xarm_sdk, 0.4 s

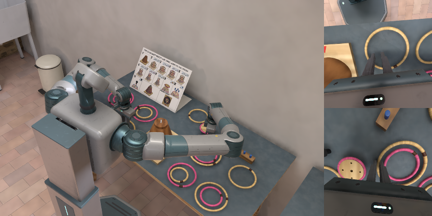R 615 -373 19, 0 0 -100, -96 -27 0, 11. L 398 89 42, 0 0 -100, 7 100 0, 22. Base. Camera -625 -791 1410, 64 39 -67, 55 -83 4
right.set_servo_cartesian([615.3, -372.9, 18.7, 179.9, 0.1, -74.3])
right.set_gripper_position(76)
left.set_servo_cartesian([398.3, 88.9, 42.4, 180.0, 0.0, 175.7])
left.set_gripper_position(147)
base.move(0.0, 0.0, 0.0)

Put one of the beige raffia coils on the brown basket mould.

right.set_servo_cartesian([591.7, -376.7, 107.3, 180.0, 0.2, -83.9])
right.set_gripper_position(0)
left.set_servo_cartesian([398.1, 89.0, 42.5, 180.0, 0.0, 175.7])
base.move(0.2, 0.0, 0.0)
